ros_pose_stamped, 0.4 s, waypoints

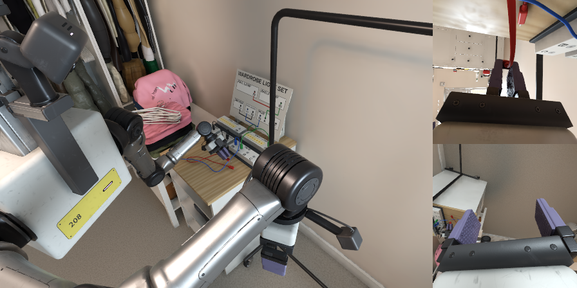R 603 12 496, 0 0 -100, 0 -100 0, 94. L 220 589 106, 67 -17 -72, 34 94 9, 12. Base. Camera 638 -239 937, -38 68 -63, 91 40 -12
right_pose: {position: {x: 0.6031, y: 0.0125, z: 0.4963}, orientation: {x: 1.000, y: 0.000, z: 0.000, w: 0.000}}
right_gripper: {position: 0.0940}
left_pose: {position: {x: 0.2205, y: 0.5894, z: 0.1058}, orientation: {x: 0.178, y: 0.910, z: -0.021, w: 0.374}}
left_gripper: {position: 0.0118}
base: {forward: 0.0000, left: 0.0000, turn_left: 0.000}

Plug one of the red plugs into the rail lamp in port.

right_pose: {position: {x: 0.6031, y: 0.0126, z: 0.4962}, orientation: {x: 1.000, y: 0.000, z: 0.000, w: 0.000}}
left_pose: {position: {x: 0.2121, y: 0.6616, z: 0.1440}, orientation: {x: 0.306, y: 0.928, z: 0.036, w: 0.207}}
left_gripper: {position: 0.0000}
base: {forward: 0.0000, left: -0.0001, turn_left: 0.000}
